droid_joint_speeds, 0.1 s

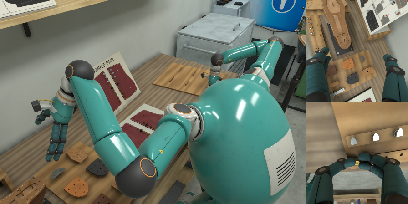R joints 81 102 -63 138 -89 75 -49, 348 -309 835, 0 0 -100, 31 -95 0, 5, tips 0 -11 130, 12 10 131, -12 11 131. L joints 117 146 -62 119 -94 104 -6, 244 625 1129, 20 54 -82, 98 -7 19, 126, tips 0 75 145, 12 -74 147, -12 -74 147. Torso joints 392. Base. Camera -338 676 1611, 64 -50 -58, -62 -79 0

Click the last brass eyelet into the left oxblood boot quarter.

[0.00, 0.00, 0.00, 0.00, 0.00, 0.00, 0.00, 0.98, 0.000, -0.042, 0.001, 0.000, -0.011, 0.000, 0.000, 0.055, 0.002, 0.00, 0.00, 0.00, 0.00, 0.00, 0.00, 0.00, 0.00, 0.000, 0.000, 0.000, 0.000, 0.000, 0.000, 0.000, 0.000, 0.000, 0.000, 0.000, 0.000, 0.00]
